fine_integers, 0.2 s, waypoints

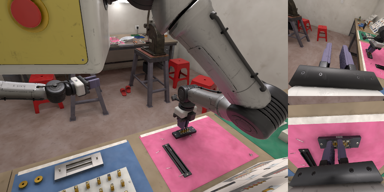R 236 -453 49, 0 0 -100, 46 -89 0, 12. L 372 -43 221, 55 -83 0, -83 -55 0, 24. Base. Camera -339 -189 554, 86 -11 -51, -10 -99 3
23618,-45267,4862,-30528,-7382,-14,1165,37159,-4347,22106,16264,-8720,16299,2354,0,0,0

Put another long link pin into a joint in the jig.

22700,-42415,5062,-29855,-9754,-13,1165,37137,-4303,22098,16270,-8722,16297,2354,0,0,3
